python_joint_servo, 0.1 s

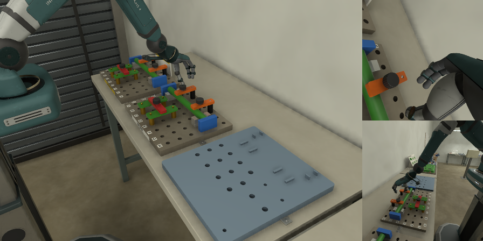R joints -8 49 103 -16 -18, 672 90 1004, 17 -16 -97, 92 38 10, 47, tips 14 16 124, 23 77 125, 6 77 125. Torso joints 814. Base. Camera 73 -874 1529, 42 73 -54, 84 -53 -6
arm.servo_j([-0.140, 0.853, 1.792, -0.274, -0.313])
arm.gripper.move(0.047)
arm.move_thumb(0.014, 0.016, 0.124)
arm.move_index(0.023, 0.077, 0.125)
arm.move_middle(0.006, 0.077, 0.125)
torso.move(0.814)
base.move(0.000, 0.000, 0.000)

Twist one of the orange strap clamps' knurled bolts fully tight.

arm.servo_j([-0.173, 0.859, 1.777, -0.266, -0.448])
arm.move_thumb(0.015, 0.016, 0.124)
arm.move_index(0.023, 0.078, 0.126)
arm.move_middle(0.007, 0.078, 0.125)
